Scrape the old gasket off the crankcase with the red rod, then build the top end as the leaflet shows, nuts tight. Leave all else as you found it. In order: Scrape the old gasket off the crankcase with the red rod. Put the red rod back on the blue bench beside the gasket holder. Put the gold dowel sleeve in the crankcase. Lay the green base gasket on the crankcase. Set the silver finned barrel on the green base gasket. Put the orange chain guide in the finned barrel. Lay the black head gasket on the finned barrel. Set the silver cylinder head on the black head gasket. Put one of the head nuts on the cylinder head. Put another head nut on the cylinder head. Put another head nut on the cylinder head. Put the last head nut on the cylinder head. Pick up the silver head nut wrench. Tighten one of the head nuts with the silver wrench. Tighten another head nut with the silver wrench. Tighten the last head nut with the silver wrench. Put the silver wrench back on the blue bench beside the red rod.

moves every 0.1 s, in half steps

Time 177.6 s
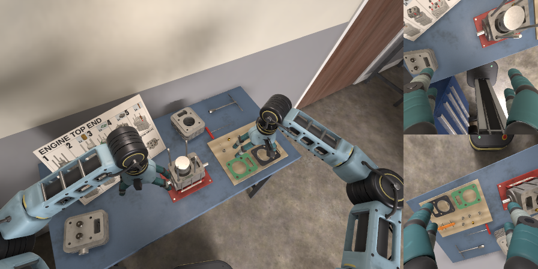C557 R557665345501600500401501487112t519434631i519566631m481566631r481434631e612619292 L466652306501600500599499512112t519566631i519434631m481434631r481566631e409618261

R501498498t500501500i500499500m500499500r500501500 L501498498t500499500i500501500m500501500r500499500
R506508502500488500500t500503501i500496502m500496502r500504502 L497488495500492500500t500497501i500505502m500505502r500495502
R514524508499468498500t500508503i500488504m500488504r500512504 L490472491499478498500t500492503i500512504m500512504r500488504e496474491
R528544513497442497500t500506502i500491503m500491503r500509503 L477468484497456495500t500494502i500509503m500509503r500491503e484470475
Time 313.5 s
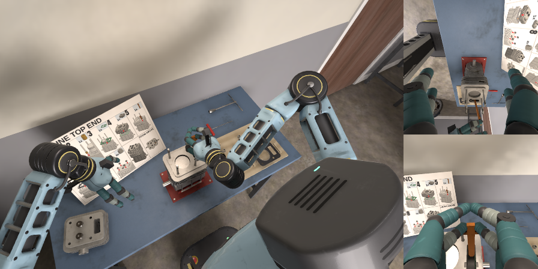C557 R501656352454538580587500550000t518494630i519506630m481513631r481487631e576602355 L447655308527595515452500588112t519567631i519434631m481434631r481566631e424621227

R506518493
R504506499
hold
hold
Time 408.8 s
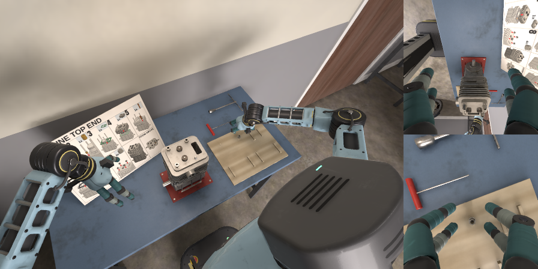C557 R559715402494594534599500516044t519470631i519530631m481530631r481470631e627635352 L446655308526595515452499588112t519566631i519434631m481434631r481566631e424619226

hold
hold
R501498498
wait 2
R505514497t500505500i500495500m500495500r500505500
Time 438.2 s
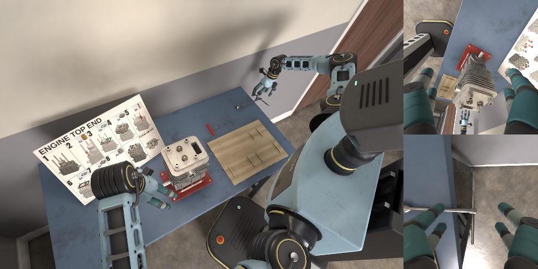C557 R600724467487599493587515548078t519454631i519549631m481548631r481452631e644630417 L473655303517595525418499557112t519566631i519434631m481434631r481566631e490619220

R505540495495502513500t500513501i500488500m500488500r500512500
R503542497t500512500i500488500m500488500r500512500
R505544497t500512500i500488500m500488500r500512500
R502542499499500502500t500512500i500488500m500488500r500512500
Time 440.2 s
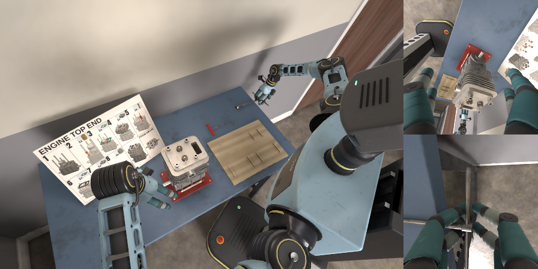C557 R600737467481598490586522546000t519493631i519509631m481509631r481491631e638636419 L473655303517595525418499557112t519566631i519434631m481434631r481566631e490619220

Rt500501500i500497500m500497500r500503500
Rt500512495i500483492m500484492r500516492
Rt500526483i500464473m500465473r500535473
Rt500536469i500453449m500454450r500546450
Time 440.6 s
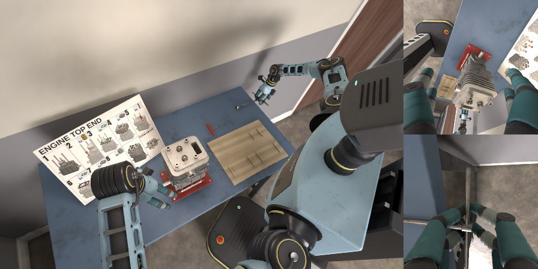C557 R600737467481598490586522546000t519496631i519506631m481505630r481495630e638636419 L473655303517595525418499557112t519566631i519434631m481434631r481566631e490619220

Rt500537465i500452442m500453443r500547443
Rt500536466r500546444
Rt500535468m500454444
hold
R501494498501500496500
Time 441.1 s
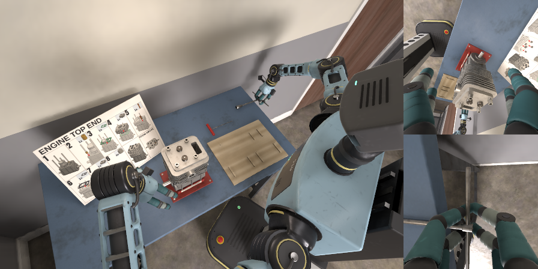C557 R600737467481598490586522546000t519498629i519506631m481504630r481496630e638636419 L473655303517595525418499557112t519566631i519434631m481434631r481566631e490619220

R501484496505500489500
R499476496508500484500
R497470495511500480500
R495468497511500480500
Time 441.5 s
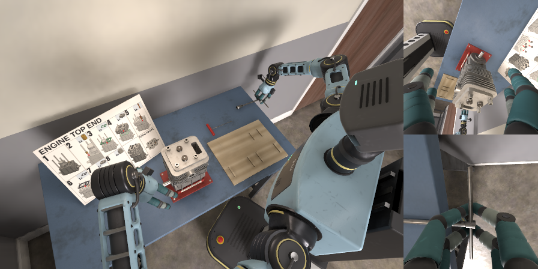C557 R600734467489599493587513547000t519500628i519504630m481503629r481497629e640633418 L473655303517595525418499557112t519566631i519434631m481434631r481566631e490619220

R495466497512500478500t500532470m500455445r500544446
R497470497511502482500t500531472
R499480498
hold
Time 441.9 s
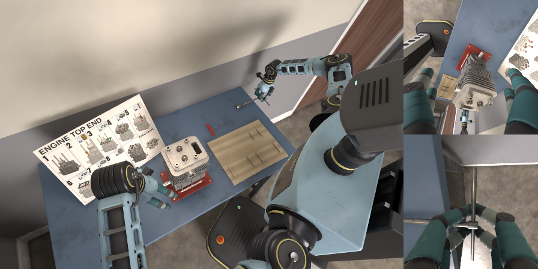C557 R600729467499600500588501547000t519502627i519506631m481504630r481498629e642631418 L473655303517595525418499557112t519566631i519434631m481434631r481566631e490619220

hold
hold
Ri500452441m500454443
R499494498
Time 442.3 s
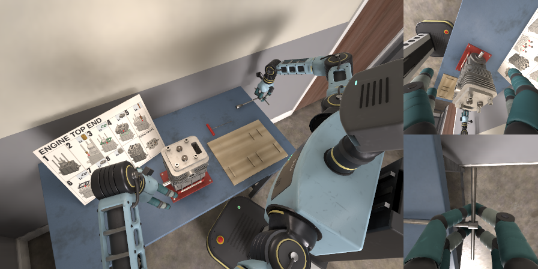C557 R600729467499600500588501547000t519502627i519507632m481504630r481497629e642631418 L473655303517595525418499557112t519566631i519434631m481434631r481566631e490619220

R495474497
R491450494
R487432493
R482424489i500451440
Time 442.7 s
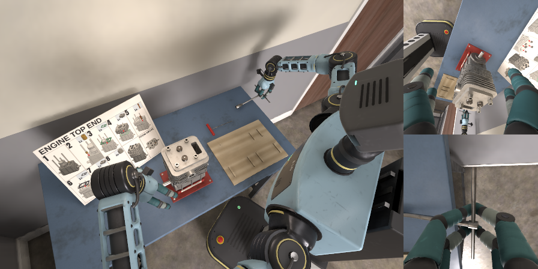C557 R598722466499600500588501547000t519502627i519507632m481505631r481497629e644629417 L473655303517595525418499557112t519566631i519434631m481434631r481566631e490619220

R477420486
R470418480
R461420475
R455424474
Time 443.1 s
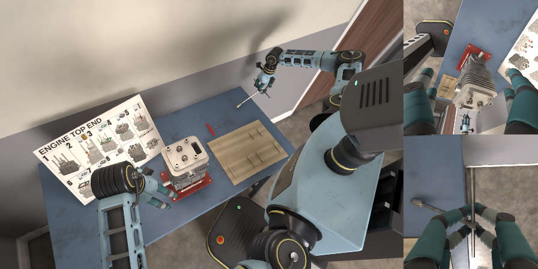C557 R593709463499600500588501547000t519502627i519508632m481505631r481497629e647626416 L473655303517595525418499557112t519566631i519434631m481434631r481566631e490619220

R447430472m500453442
R442436468
R436442467i500450439
R436450467
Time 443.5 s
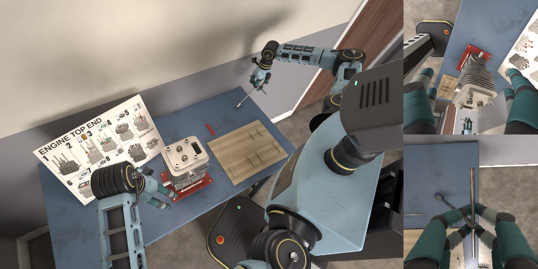C557 R583698458499600500588500547000t519502627i519508632m481505631r481497629e646625416 L473655303517595525418499557112t519566631i519434631m481434631r481566631e490619220

R438460469
R442470470t500530473
R450478470
R456484472
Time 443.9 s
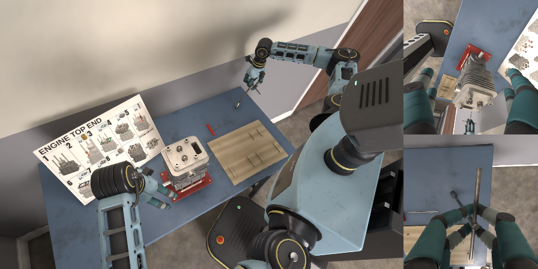C557 R574693453499600500588500547000t519502627i519508632m481505631r481497629e642626418 L473655303517595525418499557112t519566631i519434631m481434631r481566631e490619220

R461486475
R460488477
R462488480
R466488481
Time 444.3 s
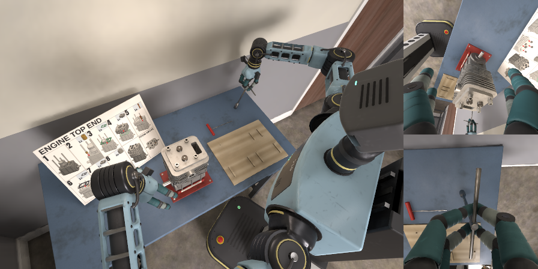C557 R567692450499600500588501547000t519502627i519508632m481505631r481497629e638627420 L473655303517595525418499557112t519566631i519434631m481434631r481566631e490619220

R472488482
R475488483
R481482487r500541450
R485470488r500541451
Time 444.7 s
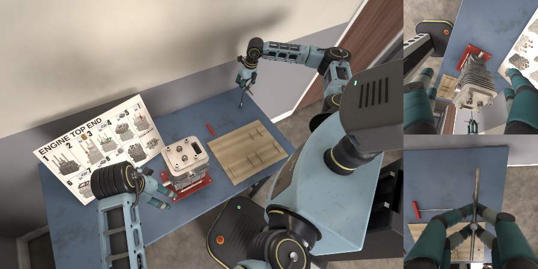C557 R563690448499600500588501547000t519502627i519508632m481505631r481501627e635627421 L473655303517595525418499557112t519566631i519434631m481434631r481566631e490619220

R489456493
R493444496
R495436497e493484504
R494428492
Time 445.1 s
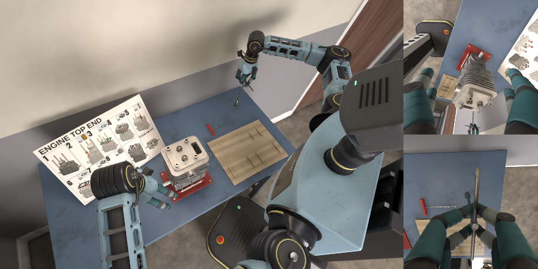C557 R561681447499600500588501547000t519502627i519508632m481506631r481501627e634626421 L473655303517595525418499557112t519566631i519434631m481434631r481566631e490618220

R490418481
R485410469m500452441
R478406459498498499500
R471406451m500452440
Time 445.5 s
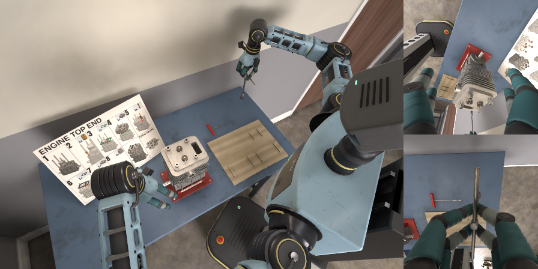C557 R559666442499600500588501547000t519502627i519508632m481506632r481501627e633623422 L473655303517595525418499557112t519566631i519434631m481434631r481566631e490618220

R463412445498496499500
R458416439501494498500
R451428434501494498500
R446438430500492500500e438482509
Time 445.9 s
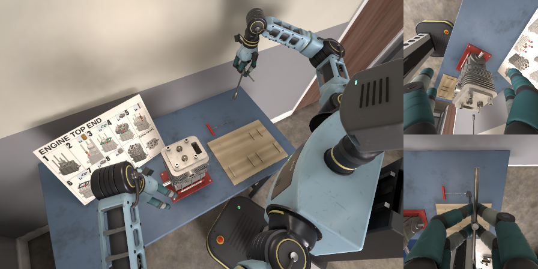C557 R551653432500600500587500550000t519502627i519508632m481507632r481501627e626621423 L473655303517595525418499557112t519566631i519434631m481434631r481566631e490618220

R440446429500492500500e430478507
R438452428500492500500e427476504
R438454428500490500500e428468500
R440452429498490499500e433456495
